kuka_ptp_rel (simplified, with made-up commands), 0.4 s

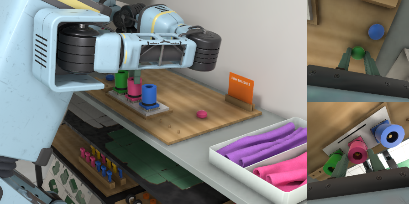R joints 111 14 -82 114 -94 98 118, 380 1 108, 0 1 -100, -33 -94 -1, 50. L joints 123 48 -105 109 88 -77 60, 485 231 43, 0 0 -100, 1 100 0, 32. Torso joints 380. Base. Camera -385 -1217 612, 52 76 -38, 82 -57 0

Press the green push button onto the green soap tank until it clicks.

R: PTP_REL {A1 9.98, A2 2.72, A3 1.51, A4 -1.29, A5 11.04, A6 -0.09, A7 -39.78}
L: PTP_REL {A1 3.25, A2 -1.41, A3 0.43, A4 3.49, A5 2.61, A6 -1.84, A7 4.32}
L: GRIP(24.8)
SET_torso({t1 2.0})
